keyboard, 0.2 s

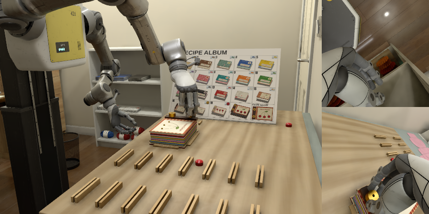R 88 274 974, 0 100 0, 23 0 -97, 15, tips 16 36 134, 27 67 135, 6 66 135, -11 47 60. L -150 446 1364, 87 34 -34, 32 -94 -12, 14, tips 16 -36 134, 25 -66 136, 6 -66 135, -11 -67 131. Base. Camera 1198, -1 25 97, 100 4 0

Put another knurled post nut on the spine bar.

R> x15 thumb 0 -4 1 middle 0 1 1 L> x1
